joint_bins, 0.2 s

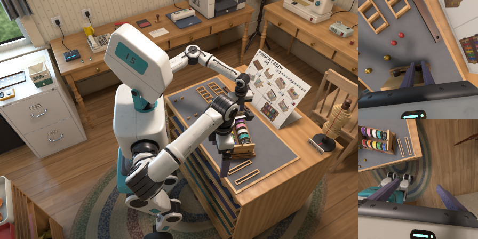R joints -4 137 38 98 -37 105 -146, 326 -295 417, 0 0 -100, 0 -100 0, 128. L joints 100 30 -112 75 103 -77 129, 558 203 69, 0 1 -100, 100 -4 0, 22. Torso joints 345. Base. Camera 173 -798 1212, 3 66 -75, 99 -11 -6

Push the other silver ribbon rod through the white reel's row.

128 128 128 128 128 128 128 255 128 129 128 128 128 128 127 1 128 128 128 128
